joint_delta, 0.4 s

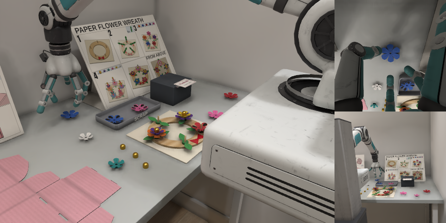R joints -2 64 58 0 59 146, 759 19 64, -1 0 -100, -82 -58 1, 66, tips 0 -41 146, 113 -37 129, 24 33 146, -24 33 147, -113 -36 129. Torso joints 705. Base. Camera 16 496 442, 53 -72 -45, -80 -60 3

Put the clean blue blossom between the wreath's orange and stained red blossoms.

R502535491502472486499i499501500m500500500r500500500l500500500
